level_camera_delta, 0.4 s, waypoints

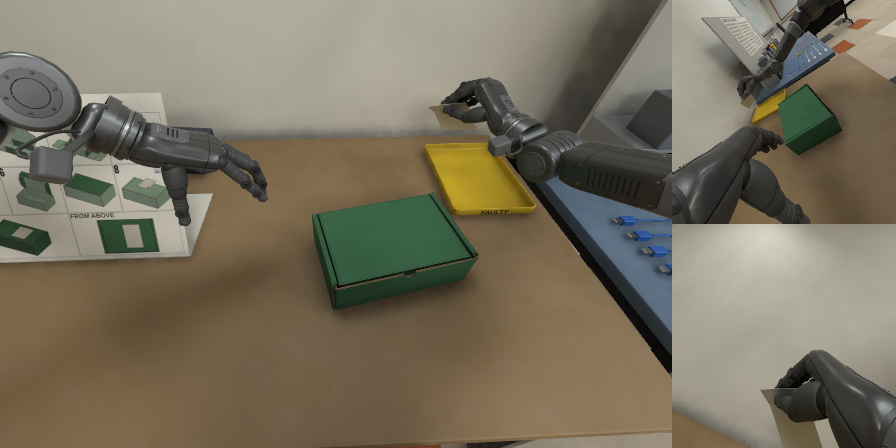R 236 284 605, -51 49 71, -2 -83 55, 0, tips 16 42 124, 21 53 126, 4 51 124, -12 47 121, -28 49 109. L -168 305 325, 13 99 5, -93 14 -34, 96, tips 15 12 123, 21 -105 124, 4 -106 126, -13 -107 122, -28 -104 102. Base. Head 0 37. Camera 1261, 0 73 69, 100 0 0

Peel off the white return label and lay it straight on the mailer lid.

R487498479498490506500t499524489i498480491m500497499r501495497l500500500 L510502502499501501500t500498501i500504501m500501500r500505500l500503502 B500500500
